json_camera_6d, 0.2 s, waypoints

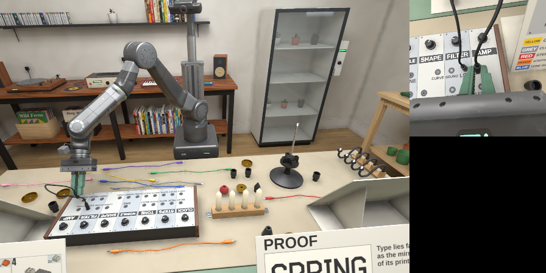R -463 202 771, 3 98 -18, -100 3 -2, 10. Base. Camera 668, -2 -87 -49
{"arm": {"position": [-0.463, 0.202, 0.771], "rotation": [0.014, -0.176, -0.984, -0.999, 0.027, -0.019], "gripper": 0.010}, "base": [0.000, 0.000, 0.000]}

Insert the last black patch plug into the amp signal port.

{"arm": {"position": [-0.464, 0.224, 0.768], "rotation": [0.036, -0.284, -0.958, -0.998, 0.043, -0.050], "gripper": 0.000}, "base": [0.000, 0.000, 0.000]}
